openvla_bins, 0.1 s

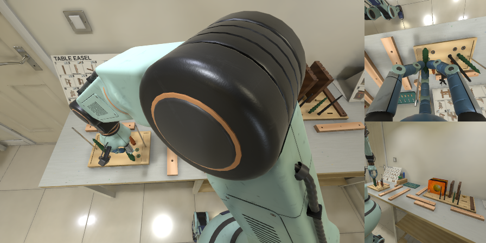R -212 102 586, 0 55 83, -81 -48 32, 6, tips 0 -10 146, 10 6 146, -10 5 146. Base. Camera 742, 0 -55 -84

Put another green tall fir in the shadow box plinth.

126 121 138 128 128 128 0 128 128 128 128 128 128 128 128 128 128 128 128
